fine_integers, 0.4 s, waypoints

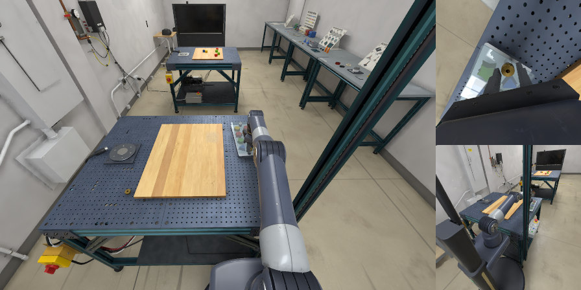R 752 -39 71, 0 0 -100, -82 58 0, 35. Base. Head 0 43. Camera 25 153 776, 73 0 -68, 0 -100 0
75170,-3912,7110,-14424,27886,11,3547,0,0,0,12,7495

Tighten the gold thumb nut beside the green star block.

75117,-3911,7036,-25049,18862,-37,3547,0,-4,0,7,7496
